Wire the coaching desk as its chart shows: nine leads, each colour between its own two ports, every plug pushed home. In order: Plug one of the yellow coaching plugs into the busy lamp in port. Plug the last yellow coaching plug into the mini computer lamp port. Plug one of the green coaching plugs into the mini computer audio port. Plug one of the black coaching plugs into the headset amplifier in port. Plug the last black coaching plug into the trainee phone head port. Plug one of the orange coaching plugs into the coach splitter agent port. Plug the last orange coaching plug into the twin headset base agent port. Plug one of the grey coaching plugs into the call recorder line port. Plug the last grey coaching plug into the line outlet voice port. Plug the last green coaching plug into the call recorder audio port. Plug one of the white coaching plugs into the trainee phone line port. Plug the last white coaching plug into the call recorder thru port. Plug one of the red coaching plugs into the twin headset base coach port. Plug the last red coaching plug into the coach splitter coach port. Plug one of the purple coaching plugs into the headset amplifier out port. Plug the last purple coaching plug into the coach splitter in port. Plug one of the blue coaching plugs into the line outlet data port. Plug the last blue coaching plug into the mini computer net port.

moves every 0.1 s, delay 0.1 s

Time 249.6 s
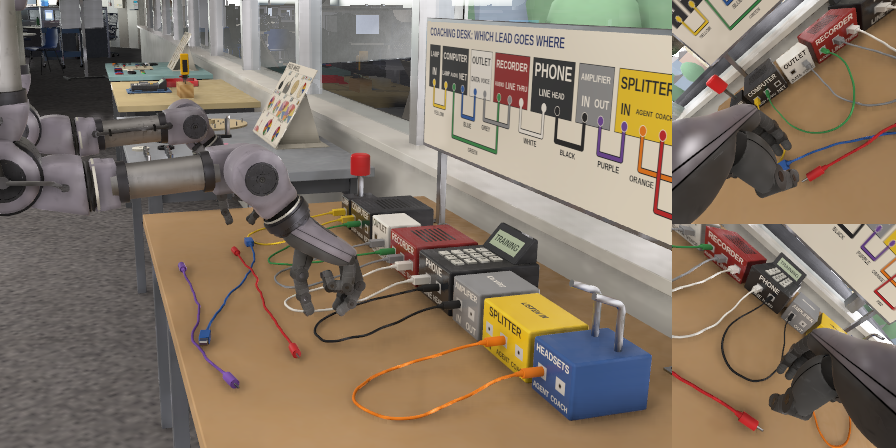C515 R494605529497600499595503530029t515525625i522569625m505569626r489540566l473538559e393553509 L452605655496600499406496466029t515475624i522431626m505431625r489460566l473462559e360553611

hold
hold
hold
hold
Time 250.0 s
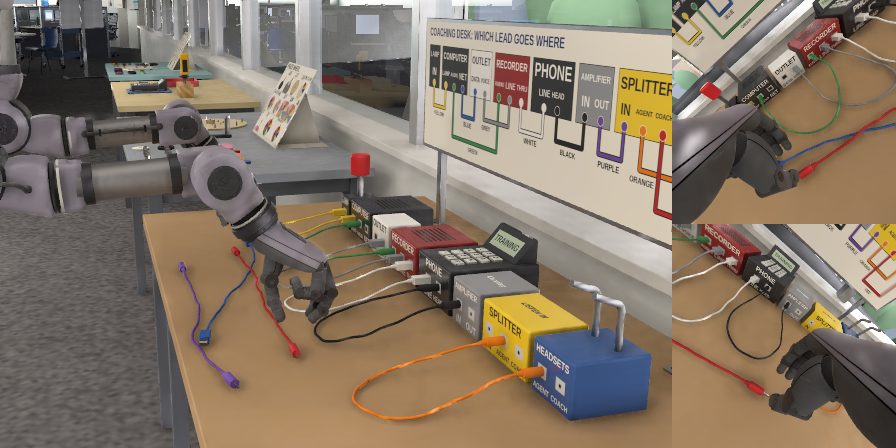C515 R488605525497600499597503526029t515525625i522569625m505569626r489540566l473538559e386553509 L451605652497600499404497471029t515475624i522431626m505431625r489460566l473462559e356553612

hold
hold
hold
hold
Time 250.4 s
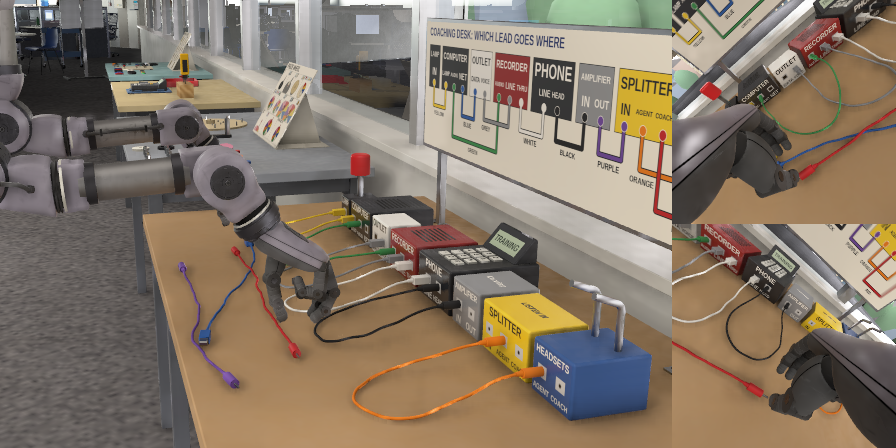C515 R488605525497600499597503526029t515525625i522569625m505569626r489540566l473538559e386553509 L451605652497600499404497471029t515475624i522431626m505431625r489460566l473462559e357553612

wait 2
R499504502t500505500i500496500m500496500 L499504500500499500500t500498500i500505500m500503500
R498508505t500504499i500498499m500498499 L499509499500498500500t500496500m500505500
R497515509500499500500t501514496i499493498m500493497r500500498l500500499 L498516498500497500500
R497521510t500502500i500498500m500498500r500500501l500499500 L498521498500496500500t500501500m500501500
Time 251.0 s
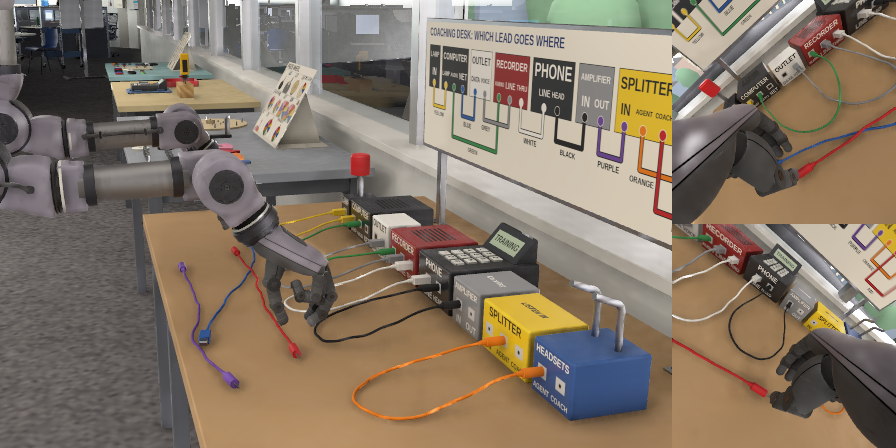C515 R487607527497600499597503526022t515529624i522566625m505567625r489540566l473538559e386553510 L451607652497600499405497469023t515473624i522435626m505434625r489460566l473462559e356553612

R497520507t500504499i500498500m500498500r500500499 L498520498500497500500t500496499i500503499m500502499r500500499
R498518504t501511497i500495499m500495499r500501498l500500498 L499517499t499500500i500500499m500501500r500501500
R499515502t500497501i500500501m500499501r500500501l500500501 L500515499500499500500t500501500i500501500
R500514501t500502500i500499500m500498500r500500501l500501500 L500514499t500496499i500502499m500502499r500500499l500500499
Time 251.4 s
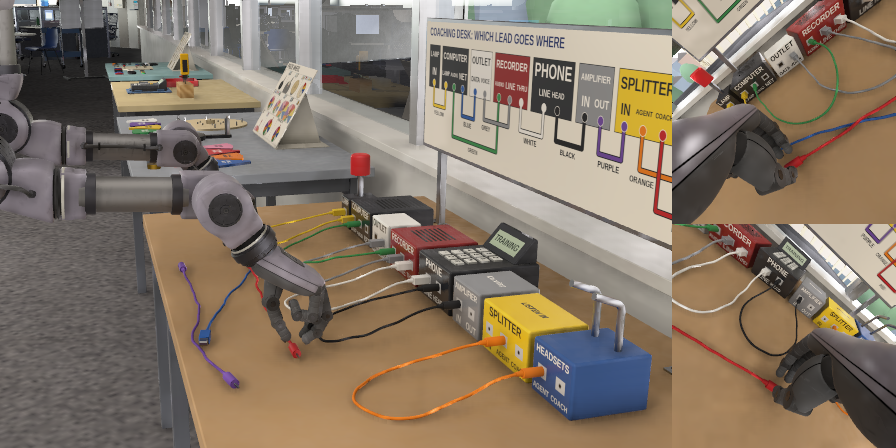C515 R486615529497600499596503526008t516539622i522562624m505562624r489541564l473537558e386552513 L450615651497600498406496465019t515471624i522437625m505436625r489460566l473462559e357553610

R500511501t499491502i500503501m500503501l500500502 L500510499t501490498i500505499m500505498r500500497l500500497
R500507500t500495501 L500507500t501488497i500506498m500506498
R500503500 L501503500i500503499m500504499r500500497
Lt499506502i500495501m500496502r500500503l500500503
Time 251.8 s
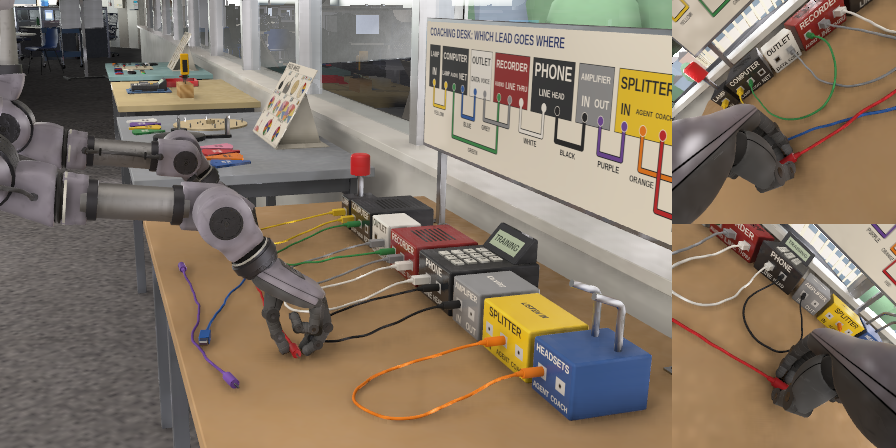C515 R486619530497600499596503527017t515531624i522562625m505564625r489540566l473537560e387552513 L451619651497600498406496465008t516464622i522441624m505441623r489460563l473462556e358553610

Ri500502501 Lt499508503i501493502m500494502
R499502500500500501500 Lt499509503m500494502
Ri500503501 Lt500503501i500496501m500497501l500500501
Li500497501
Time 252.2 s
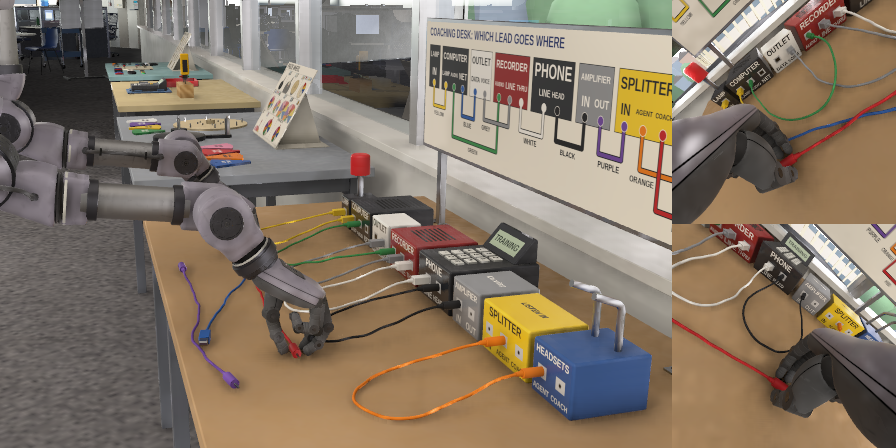C515 R486619530497600499596503527017t515530624i522562625m505564625r489540566l473537560e387552513 L451619651497600498406497465020t515472625i522437625m505436625r489460566l473462560e358553610

Ri500504501 Lt500498499i500497501
R499501499
Rt500501500i500502501m500499500 L499501500t500496500i500500501m500501501
Rt500504500i500497500m500496500 Lt500495500i500504500m500505500
L499501500i500505500
R499501500t500504500i500496500m500496500 Lt500495500i499506500m500506500
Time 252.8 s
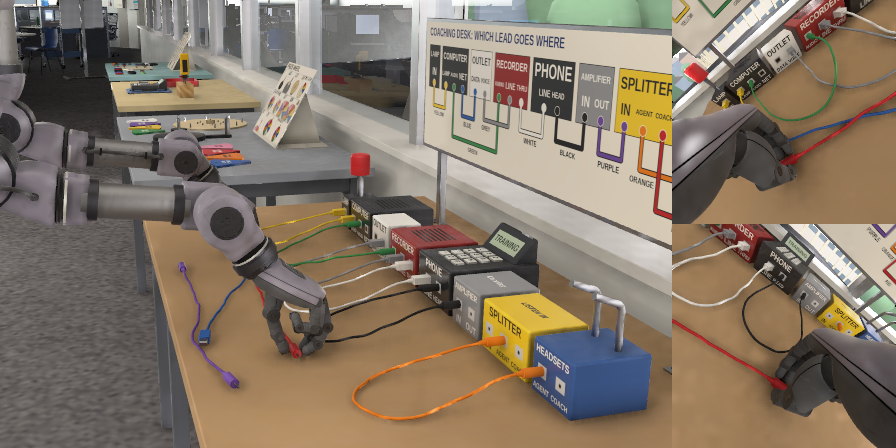C515 R487619530497600499596503527014t515532624i522561625m505562625r489540566l473537560e387552513 L451619651497600498406497465014t515467625i522439626m505438626r489460566l473462560e358553610

Rt500504500i500496500m500496500 Lt500495500i499506500m500505500
Rt500501500i500496500m500496500 Lt500499499i500502499m500501499
Ri500499500m500500499 Lt501491497i500505498m500504498r500500498l500500499
Rt501509497i500496498m500497498r500500499l500500498 Lt502482493i499508496m500507496r500500497l500500497
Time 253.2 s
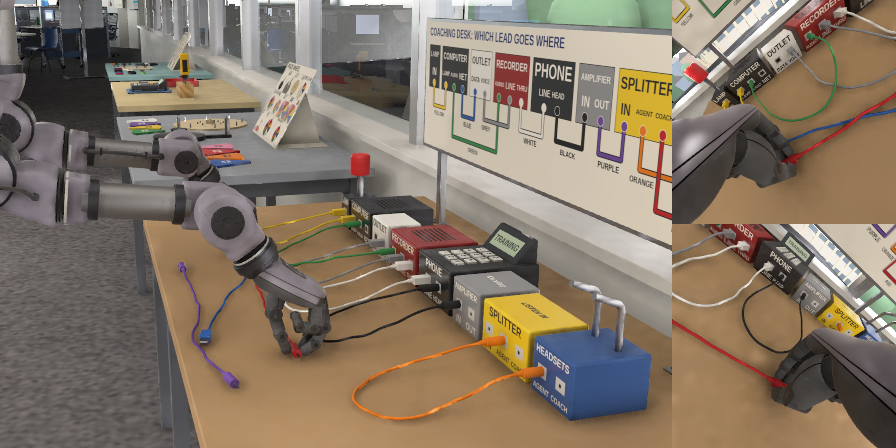C515 R487619530497600499596503526010t515534625i521559626m505558625r489540566l473537560e387552513 L451619651497600498406497465010t515466625i521442626m505441626r489460566l473462560e358553610

Rt502518494i499493497m500494497r500500497 Lt503476491i499511496m500510495
Rt502523491i499490496m500491496l500500497 Lt503478491r500500497
Rt502521492m500491496r500500497 Li499512496m500510495r500500497l500500498
Ri499489496m500490496r500500497l500500498 Ll500500498
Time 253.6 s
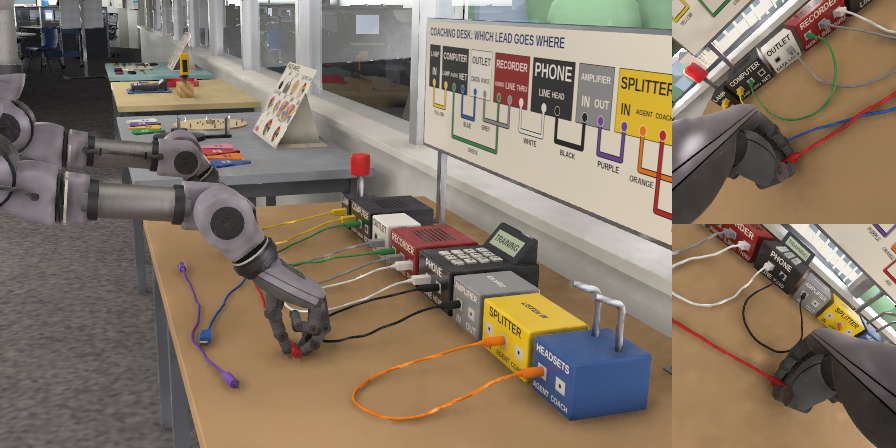C515 R486619530497600499596503526007t515537624i521559625m505559625r489540563l473537557e387552513 L451619651497600498406496465007t515464624i521442625m505442625r489460563l473462557e358553610

Rl500500498 Lt503479492r500500497l500500498
Rr500500497l500500498 Ll500500498
Rr500501497l500500498 Li499512495r500499497l500499498
R499500500 L499500500
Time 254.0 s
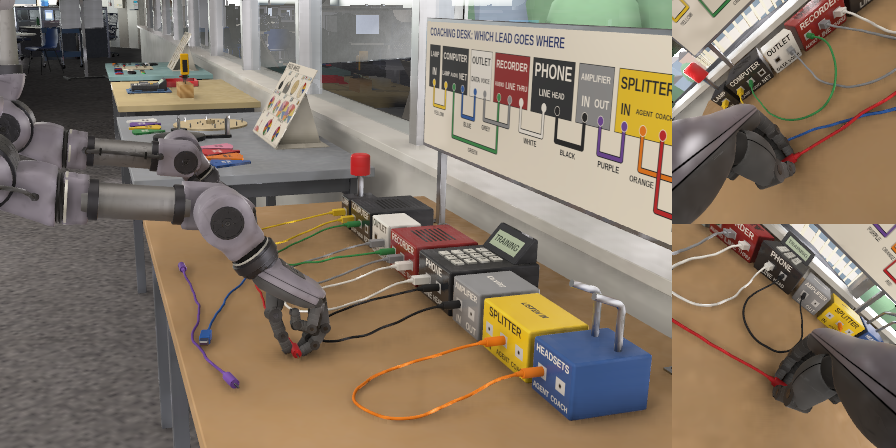C515 R486619530497600499596504527007t515537624i521559625m505558625r489540560l473537555e387552513 L451619651497600498406496465007t515464624i521442626m505442625r489460559l473462554e358553610

R499496500r500501498l500501498 L499496500r500499498l500499498
R499490500 L500489499
R500479502500499500500r500501498l500501498 L502479498500501500500
R500471503500498500500 L502472496500503500500r500499499l500499499
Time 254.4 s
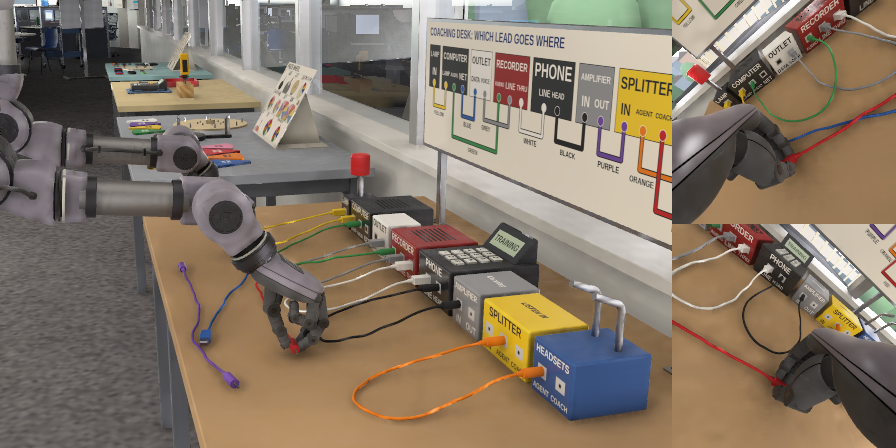C515 R486616530496600499596504527007t515536624i521558625m505558625r488541557l473538553e386552513 L450616651497600498406496465007t515464624i521442625m505442625r488459557l473461552e357553610

R500471502501492501500 L501472493499508500500
R500476500501486502500r500501499l500501499 L500476491498513499500
R501482499502482501500 L500483490498516498500r500499499
R500490500503482500500 L500490491498517498500
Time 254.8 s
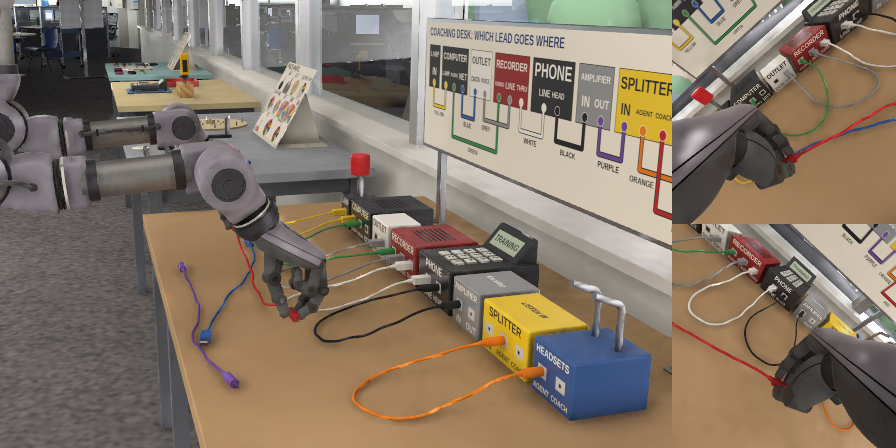C515 R486604530495600499591504540007t515536624i521558625m505558625r488543556l472539552e386553512 L451605647498600498402497478007t515464624i521442625m505442625r488458556l472460551e356552609

R499494500504482500500 L499494492497518498500
R500496499504482499500 L499496492497518497500
R501497499504482498500 L499497492498517496500
R500498499504482498500 L499498491498517496500
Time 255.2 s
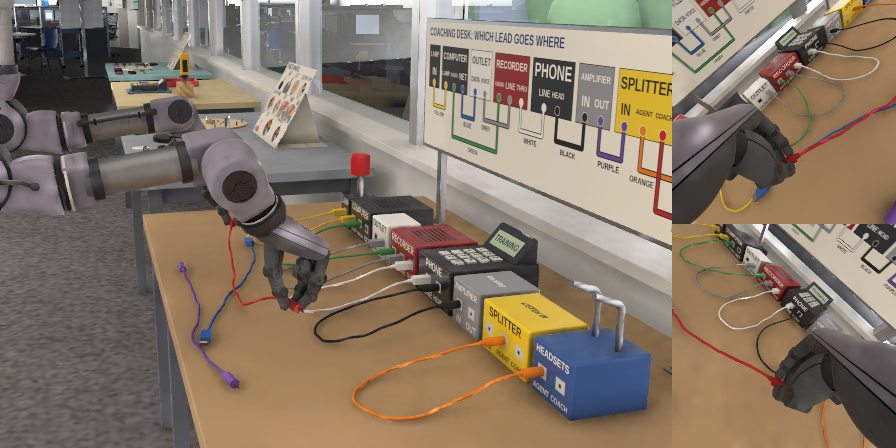C515 R486602531496600503577501563007t515536624i521558625m505558625r488543555l472539551e390553503 L450602644500600495400501505007t515464624i521442625m505442625r488457556l472460551e354552614

R500499499504482498500 L499499491498517496500
R500499499505482497500 L500499491498517496500
R500499500505482497500 L500499490499517496500
R499499500504482498500 L500499489499518496500
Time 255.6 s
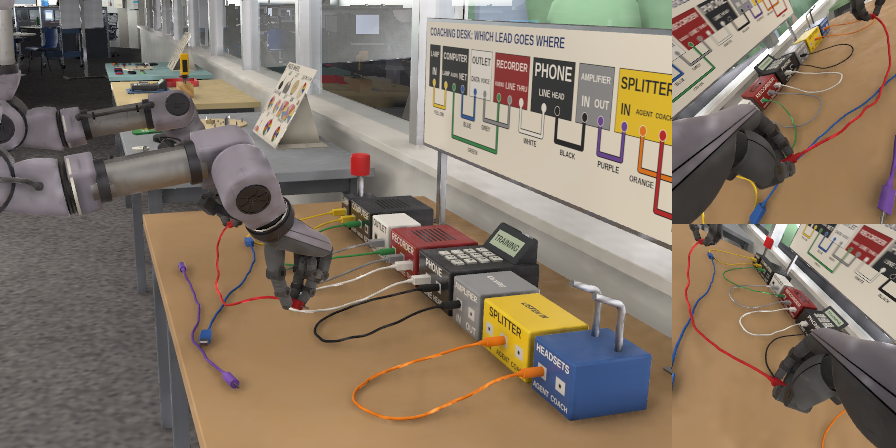C515 R485601531499600508557494582007t515536624i521558625m505558625r488543555l472539551e394551494 L450602639505600493405507530007t515464624i521442625m505442625r488457556l472460551e352552620

R499497501503482498500 L500497487499518497500
R499496503503482497500 L501496486499517497500
R498496504503483497500 L501496484499517497500
R497496505503482498500 L501496483499518497500
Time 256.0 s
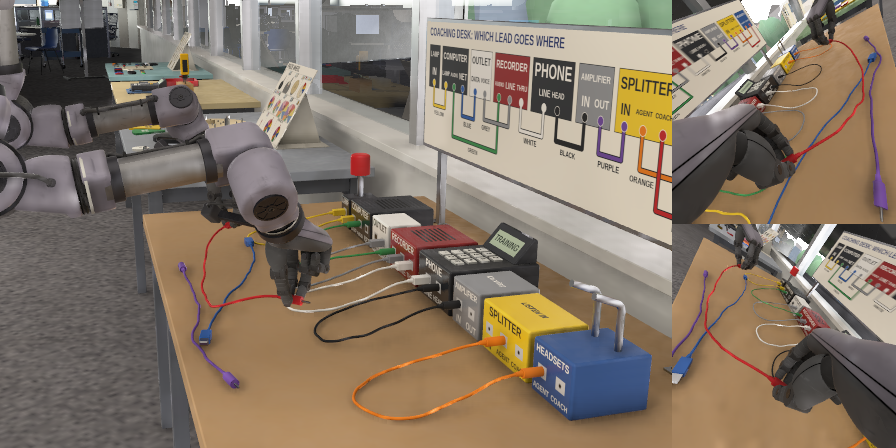C515 R485600532500599512533488594007t515536624i521558625m505558625r488543555l472539551e400550489 L451600633508599490416512553007t515464624i521442625m505442625r488457556l472460551e354552622

R498496507503482498500 L502495483499517497500
R498496508503482499500 L503495482499517498500
R497495510503482499500 L503495480499518498500
R497495511503482499500 L504495480498518497500
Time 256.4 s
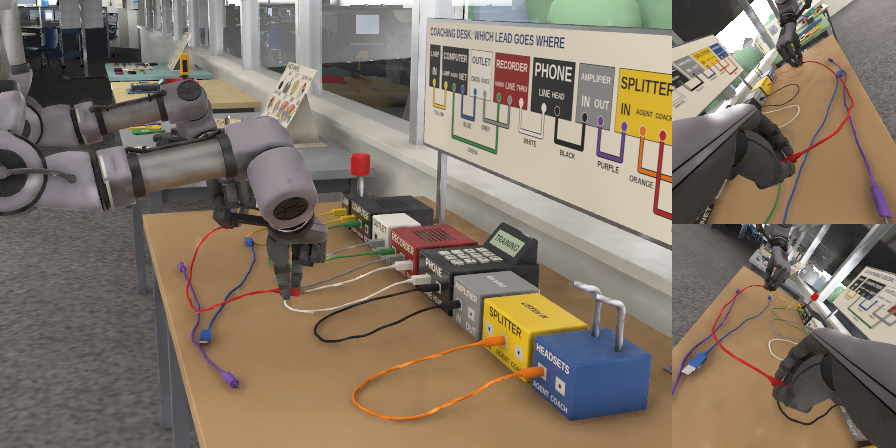C515 R484599535499599517507484598007t515536624i521558625m505558625r488543555l472539551e406549489 L451598626509599487434515573007t515464624i521442625m505442625r488457556l472460551e358552621

R496495512502482499500 L504495480498517497500
R496494512502482500500 L504495480498517498500
R497495511502484500500 L504495481498516499500
R497496510502486500500 L503497483498514499500
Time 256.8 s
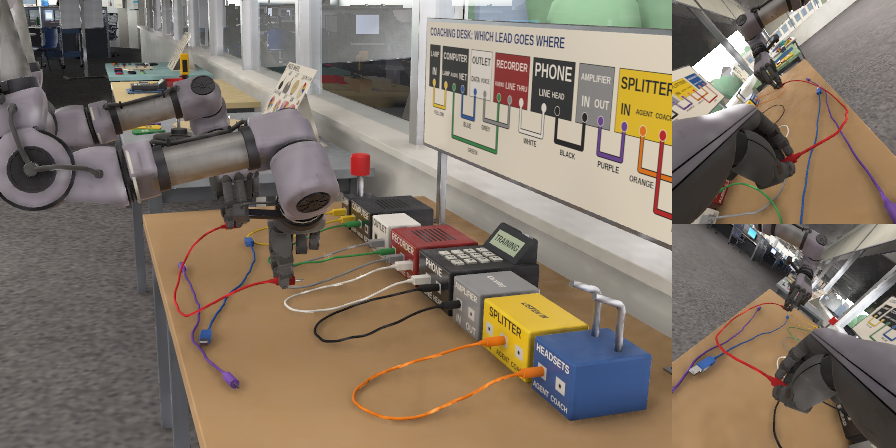C515 R482596540496598519480480596007t515536624i521558625m505558625r488543555l472539551e412549494 L453596617509598483455520587007t515464624i521442625m505442625r488457556l472460551e366552618

R497498508502489500500 L502498487498510499500
R498499505501492500500 L501499491498507499500
R499499503501495501500 L501499494499505499500
R500499503501497501500 L501500496500503500500
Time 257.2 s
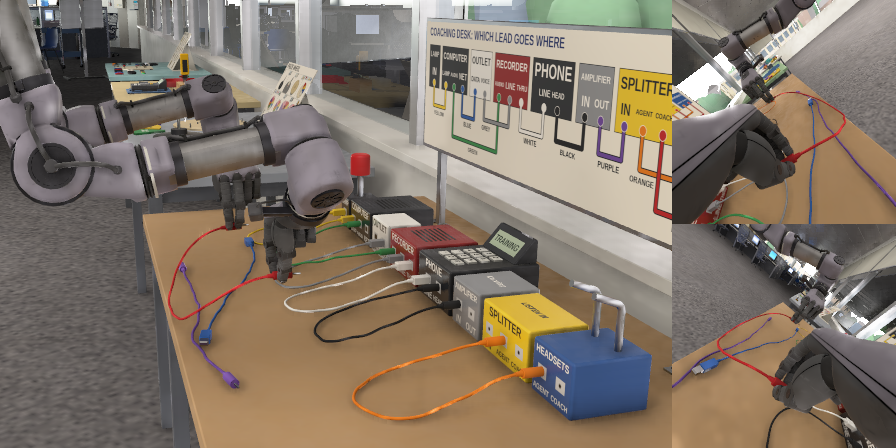C515 R481595543493598521466478591007t515536624i521558625m505558625r488543555l472539551e417548499 L454595611508597479469523592007t515464624i521442625m505442625r488457556l472460551e371552615

L501500498500502501500
hold
hold
hold
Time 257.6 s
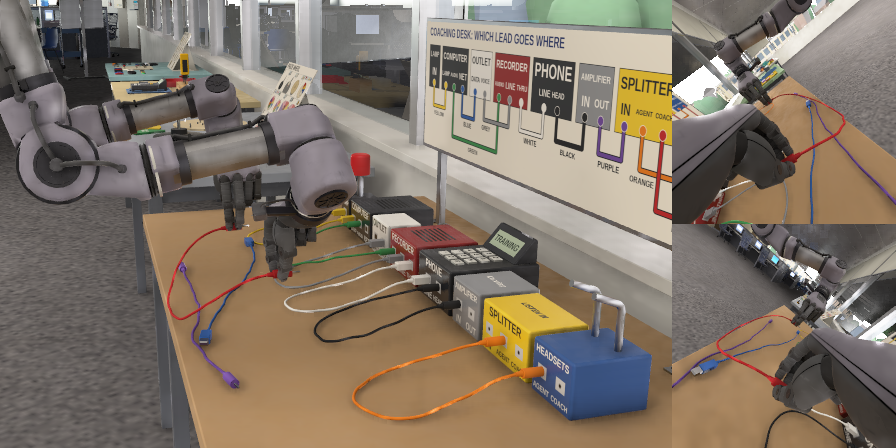C515 R481595544492597521464477591007t515536624i521558625m505558625r488543555l472539551e418548500 L454595611507597479471522593007t515464624i521442625m505442625r488457556l472460551e373552614

B501499500
B504496500
R500500500 B509489499
B515480498
B521471497
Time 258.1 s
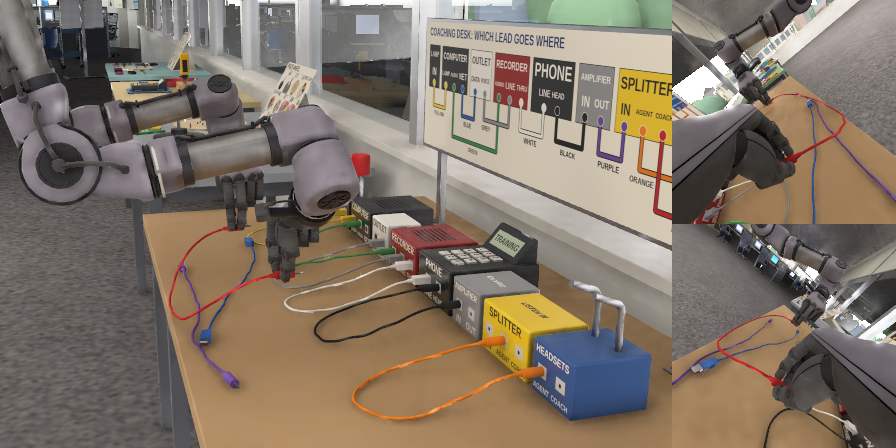C515 R483595542492597522465477591007t515536624i521558625m505558625r488543555l472539551e422548497 L457595609507598479471522593007t515464624i521442625m505442625r488457556l472460551e378552611

B527463496
B531458496
B534454496
B538449495
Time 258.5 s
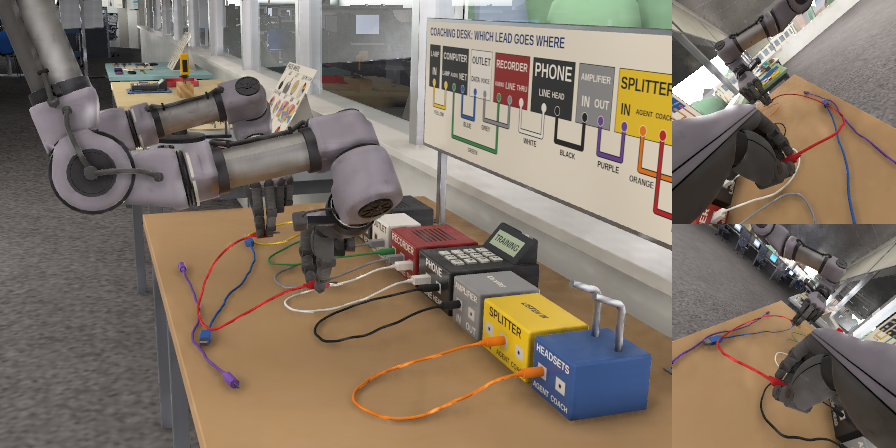C515 R497595530493597521466477591007t515536624i521558625m505558625r488543555l472539551e433548487 L471595597507597479472522593007t515464624i521442625m505442625r488457556l472460551e390552602

B539447495
B540446495
B541445494
B539447494
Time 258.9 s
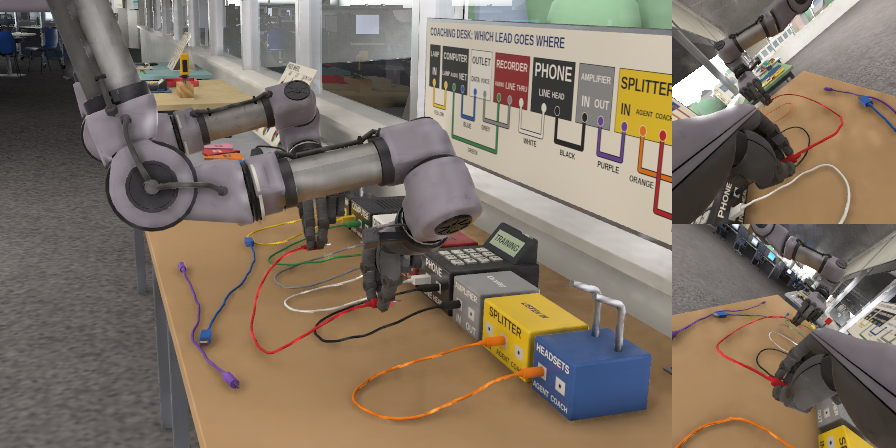C515 R522595508493597522467477592007t515536624i521558625m505558625r488543555l472539551e460548464 L497595576506597479473522594007t515464624i521442625m505442625r488457556l472460551e419552579

B537450495
B534454496
B531458496
B526465496
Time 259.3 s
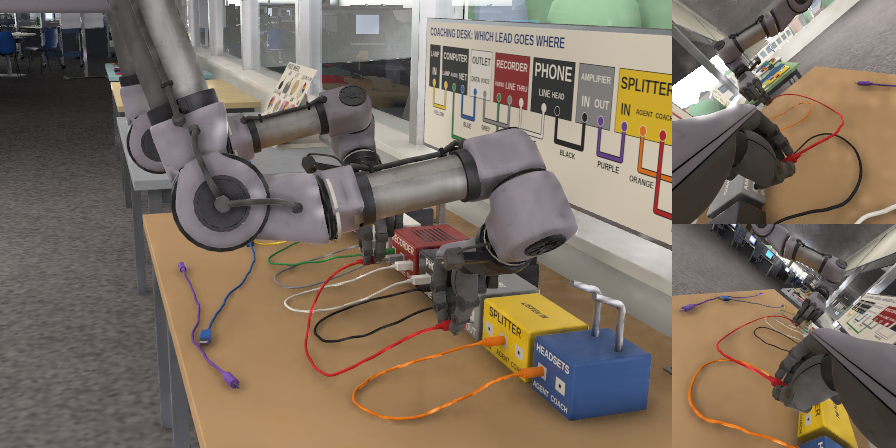C515 R540595492493597522468477592007t515536624i521558625m505558625r488543555l472539551e475548451 L516595559506597479475522594007t515464624i521442625m505442625r488457556l472460551e435552567

B520473497
B514481498
Rt504520492m500490495l500501500 B508489499
hold
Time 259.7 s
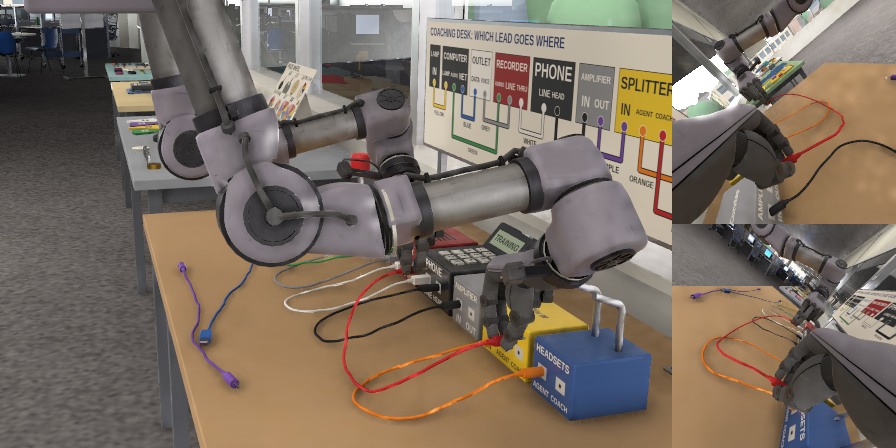C515 R552595480493597522469477592007t515536624i521558625m505558625r488543555l472539551e486548440 L529595549506597479476522594007t515464624i521442625m505442625r488457556l472460551e448552557

hold
hold
hold
hold
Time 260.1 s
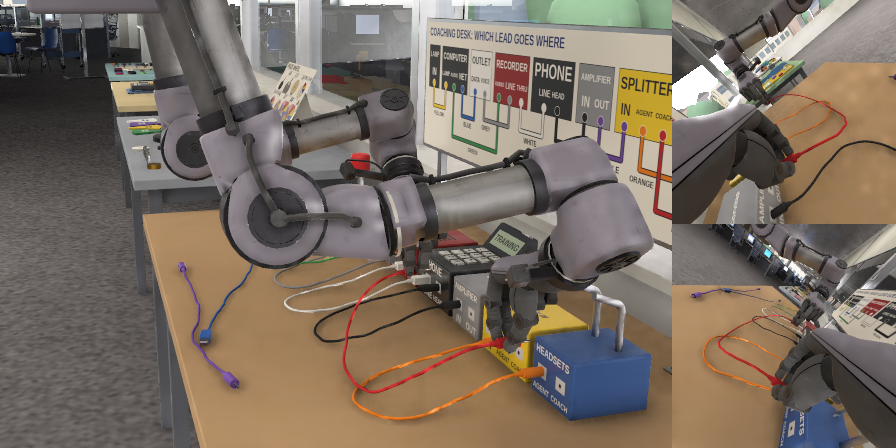C515 R552595480493597522469477592006t517536624i521559625m505557624r488543555l472540551e487548439 L529595548506597479476522594007t515464624i521442625m505442625r488457556l472460551e448552556

hold
hold
Rt501520492m500492496
hold
hold
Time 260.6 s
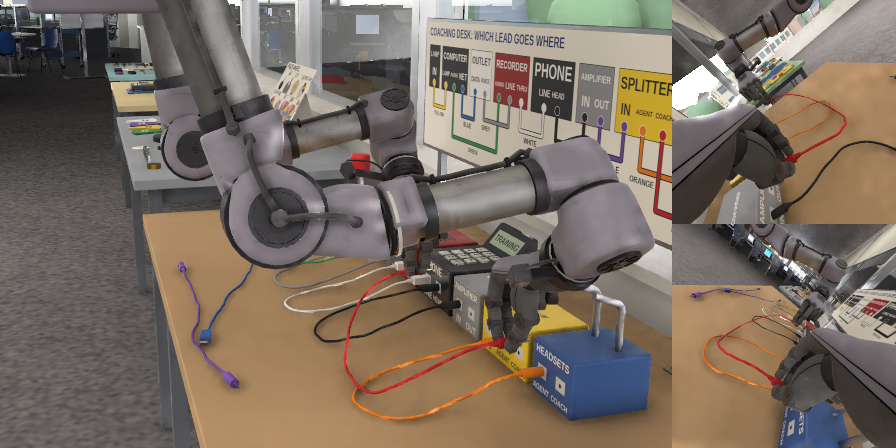C515 R552595480493597522469477592006t516536624i521559625m505557624r488543555l472540551e487548439 L529595548506597479476522594007t515464624i521442625m505442625r488457556l472460551e448552556

hold
hold
R500504500500500499500
R500509500501499498500
R500516500501498497500
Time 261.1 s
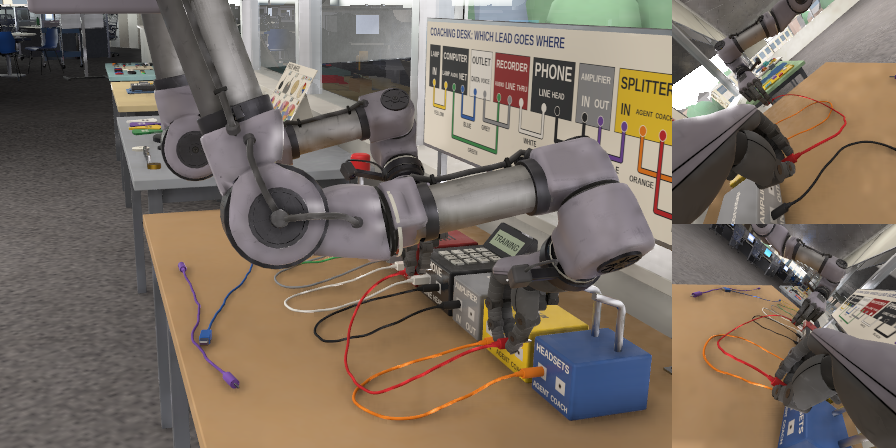C515 R552596480494597522469477592006t516536624i521559625m505558624r488543555l472540551e487548439 L529595548506597479476522594007t515464624i521442625m505442625r488457556l472460551e448552556

R502523500501498495500
R507529502501498494500
R510529503501498495500
R514521504501498496500
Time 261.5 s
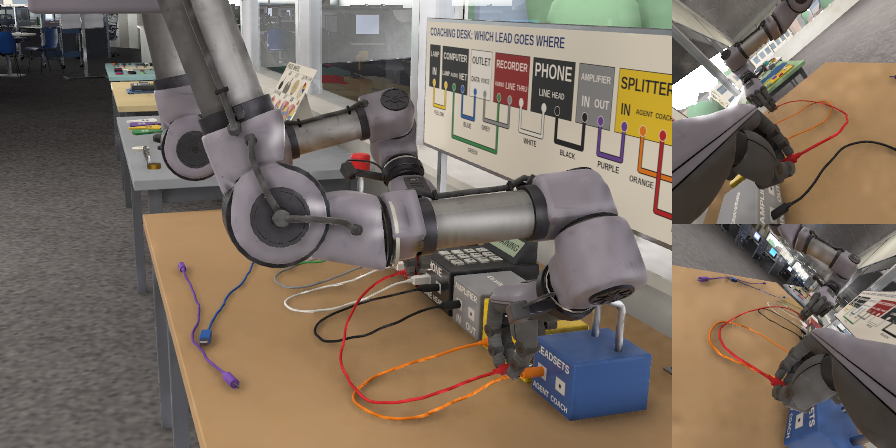C515 R553605480499597523465478591006t516536624i521559625m505558624r488543555l472540551e488548441 L529595548506597479476522594007t515464624i521442625m505442625r488457556l472460551e448552556

R515513504
R513506504
R511503503
R508501502
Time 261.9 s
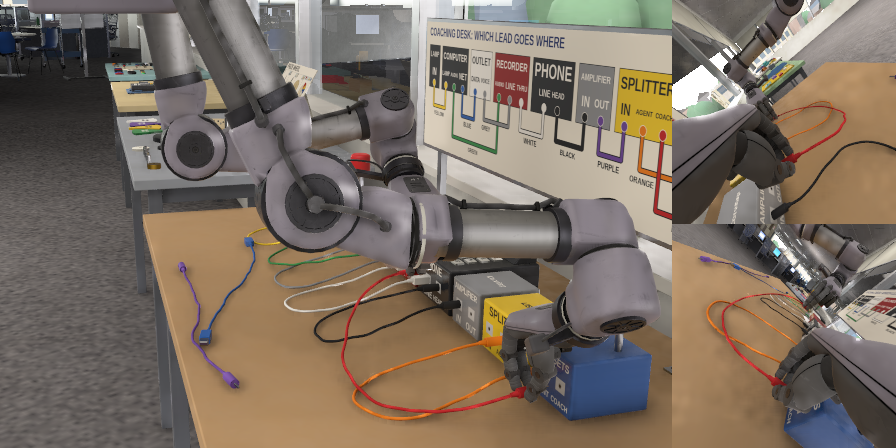C515 R560612482502597525463478590006t516536624i521559625m505558624r488543555l472540551e497545446 L529595548506597479476522594007t515464624i521442625m505442625r488457556l472460551e448552556

R506500501
R504500501
R504500501
R503500501
